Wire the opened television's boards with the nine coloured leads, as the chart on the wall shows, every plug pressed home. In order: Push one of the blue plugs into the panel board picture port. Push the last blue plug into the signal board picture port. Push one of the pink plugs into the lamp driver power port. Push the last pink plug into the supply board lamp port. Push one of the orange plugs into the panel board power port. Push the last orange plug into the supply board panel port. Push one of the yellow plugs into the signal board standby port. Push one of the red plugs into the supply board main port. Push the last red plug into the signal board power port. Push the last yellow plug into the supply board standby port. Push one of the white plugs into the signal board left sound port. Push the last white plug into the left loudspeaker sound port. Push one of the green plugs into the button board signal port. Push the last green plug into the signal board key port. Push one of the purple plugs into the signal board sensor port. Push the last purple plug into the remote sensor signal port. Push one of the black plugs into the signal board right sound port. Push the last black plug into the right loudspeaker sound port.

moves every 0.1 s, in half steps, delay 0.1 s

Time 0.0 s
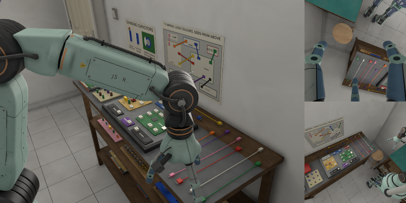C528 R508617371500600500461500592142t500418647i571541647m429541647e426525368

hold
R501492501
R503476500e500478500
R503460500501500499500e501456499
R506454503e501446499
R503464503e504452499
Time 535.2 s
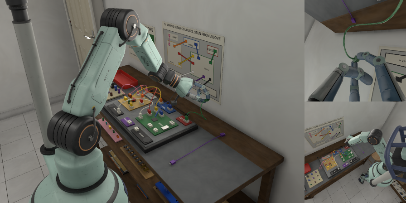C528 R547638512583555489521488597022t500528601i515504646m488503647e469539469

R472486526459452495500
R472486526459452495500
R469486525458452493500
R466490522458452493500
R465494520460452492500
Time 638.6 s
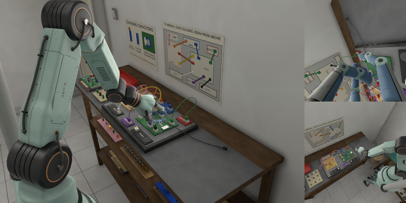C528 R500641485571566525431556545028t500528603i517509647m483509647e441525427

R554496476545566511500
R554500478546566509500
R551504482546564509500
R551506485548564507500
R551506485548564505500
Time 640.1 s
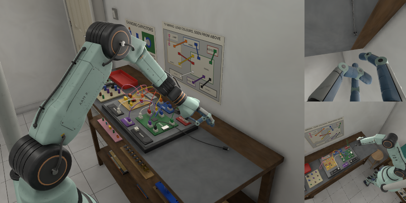C528 R546649472568571480573438527029t500528602i517509647m483509647e463543435

R555538497542558489500
R549542496536552491500
R538544497524534495500
R526542501513516498500
R513526501504506499500
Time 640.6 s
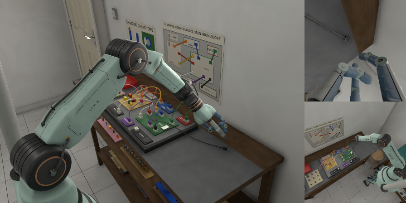C528 R559661471562574474569433472028t500528603i517509647m483509647e474557439

hold
hold
hold
R504518509500502500500
R507538517500506500500
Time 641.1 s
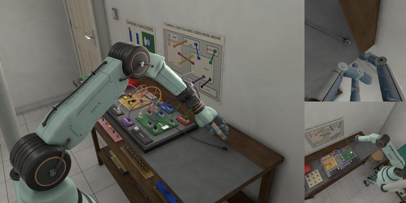C528 R560663471561574473568433471029t500528602i517509647m483509647e476560440

R507554520500510500500
R505556516502512499500
R501554509499510498500
R501542502
R500532500500502500500
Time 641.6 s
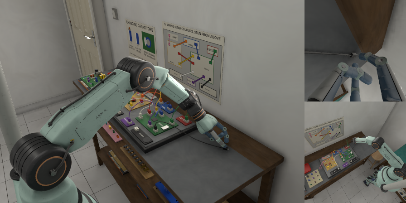C528 R562677475559574467565433465029t500528602i517509647m483509647e479575445

R498520501
R498512501
hold
hold
Ri494496501m507496501
Ri493496500m510494497
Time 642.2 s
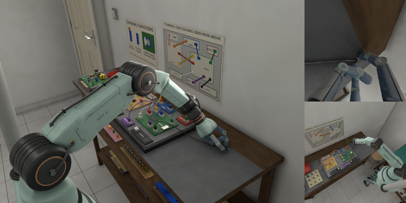C528 R561681475559574467565433464029t500528603i516510647m483510647e479579446

Ri491494497m510494497
Rm509493495
Ri494495496m505496498
Ri495495497m504496498
hold
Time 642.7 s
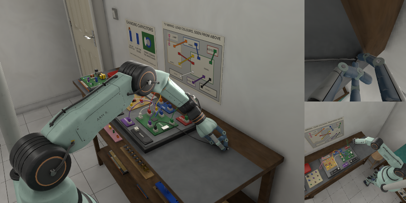C528 R562680475559574467565433464022t500528603i513508647m489507646e479579446

Rm503497499
hold
Ri495495497m502497499
Rt500500498
Rm501497499
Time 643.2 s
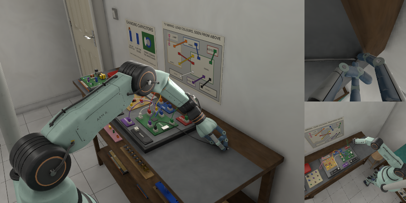C528 R562680475559574467565433464022t500528603i514507647m489506647e479579446

Ri496495497
R499502498m500498500
R499498498t500500501i496495498
hold
Rt500500502
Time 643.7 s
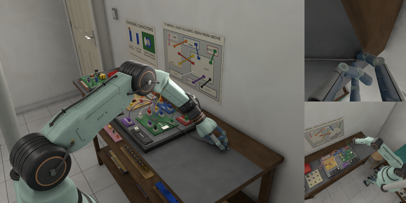C528 R561680475559574467565433464021t500528601i514505646m488505647e479578446

Rt500500501i497498499m502499499
Rt500500498m503498499
Ri492498499m510497497
Ri485494492m515494492
hold
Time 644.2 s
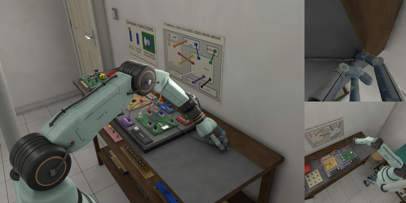C528 R561680475559574467565433464021t500528600i513504647m488505647e479578446

R502502499m512496493
Rt500500501i486496492
Rt500500502m512498494
hold
hold
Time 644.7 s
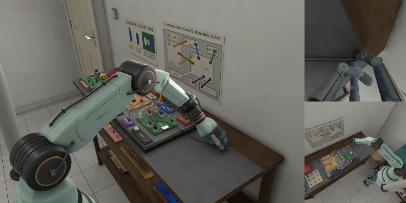C528 R562680475559574467565433464019t500528601i512503646m489502646e479578446

Rt500499498
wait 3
R500506500
R500508500
R500510500
R500512500
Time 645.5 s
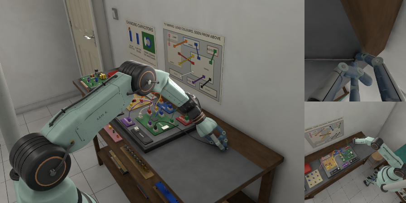C528 R562680475559574467565433464018t500527600i512503646m489503646e479578446

hold
Rt500501502
Rt500500499
hold
R502506499
R498486497
R491460494504500502500t500500501
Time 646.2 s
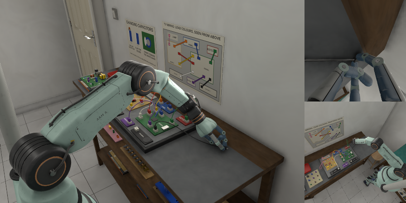C528 R561680475559574467565433464019t500527599i512504646m489504646e479578446

R479430488519510506500
R469416478533522515500
R460422469543530521500
R455436466549536523500
R451446467549540523500
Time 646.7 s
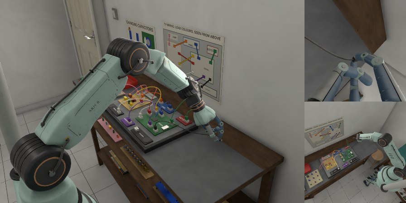C528 R554663471548585478564449442018t500527600i512502645m489502646e476556437

R449452468548542522500
R446458470550544521500
R443462472549546519500
R439468478546548516500
R434474481543548515500
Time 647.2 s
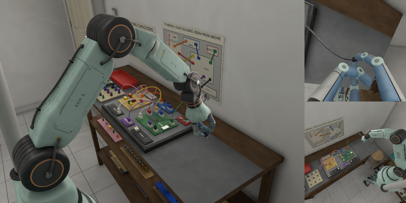C528 R539651463528596506538495408018t500527600i512502645m489502646e469535419

R423478487541550512500
R414478494539554509500
R402482505535552504500
R397488518531546502500
R416494521524532502500
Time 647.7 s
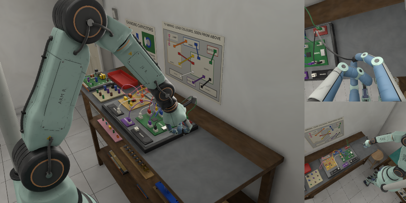C528 R514644462531590531486536408018t500527600i512502645m489502646e454522408

R452496515514516502500
R481498509506506501500
hold
hold
hold
R484500512503502500500
